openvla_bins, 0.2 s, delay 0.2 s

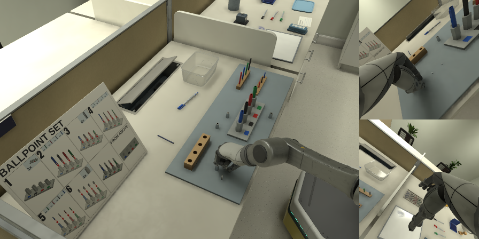R 475 -623 1309, 0 73 69, -89 -32 33, 104, tips 9 -10 133, 25 112 135, 7 113 135, -11 113 131. L 161 161 1042, -7 67 74, 74 53 -42, 0, tips 17 -40 134, 18 -61 135, 7 -47 80, -11 -44 71. Base. Camera 865, 1 -73 -69

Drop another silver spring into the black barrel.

128 128 128 128 128 128 255 128 128 128 128 128 128 128 128 128 128 128 128 128 127 127 128 128 128 0 127 129 127 128 127 128 128 128 128 128 128 127 128 128 128
